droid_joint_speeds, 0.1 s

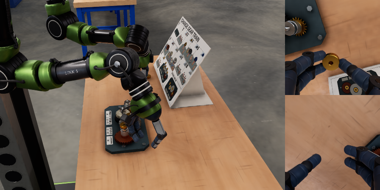R joints 15 -17 121 -20 -69 -150, 391 -340 160, 0 0 -100, -72 69 0, 38, tips 0 -28 145, 12 27 146, -12 27 147. L joints -34 1 96 -40 -103 -84, 425 69 109, 0 0 -100, 36 93 0, 18, tips 0 17 144, 12 -19 147, -12 -17 146. Torso joints 845. Base. Camera 327 -951 698, 8 84 -53, 99 -10 -2

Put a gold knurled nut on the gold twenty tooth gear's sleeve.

[0.00, 0.00, 0.00, 0.00, 0.00, 0.00, 0.70, 0.000, 0.000, 0.000, 0.000, 0.000, 0.000, 0.000, 0.000, 0.000, -0.22, -0.03, 0.08, 0.01, -0.17, 0.14, 0.97, 0.000, 0.000, 0.000, 0.000, 0.000, 0.000, 0.000, 0.000, 0.000, 0.000, 0.000, 0.000, 0.00]
